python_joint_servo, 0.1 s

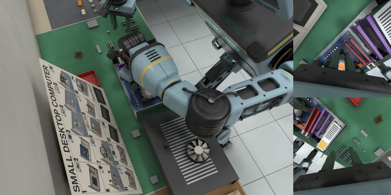R joints 150 63 -101 127 108 -94 18, 401 -278 956, 0 0 -100, 70 -71 -1, 43. L joints 127 -1 -94 87 95 -86 -157, 451 -86 857, 0 0 -100, -91 -42 0, 17. Torso joints 328. Base. Camera 668 399 1641, -24 -45 -86, -87 50 -2
right.servo_j([2.613, 1.108, -1.764, 2.208, 1.885, -1.636, 0.310])
right.gripper.move(0.043)
left.servo_j([2.212, -0.011, -1.641, 1.525, 1.650, -1.508, -2.747])
left.gripper.move(0.017)
torso.move(0.328)
base.move(0.000, 0.000, 0.000)

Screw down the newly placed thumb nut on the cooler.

right.servo_j([2.616, 1.108, -1.762, 2.208, 1.888, -1.638, 0.310])
left.servo_j([2.225, -0.011, -1.654, 1.524, 1.663, -1.496, -2.584])
left.gripper.move(0.032)
torso.move(0.326)
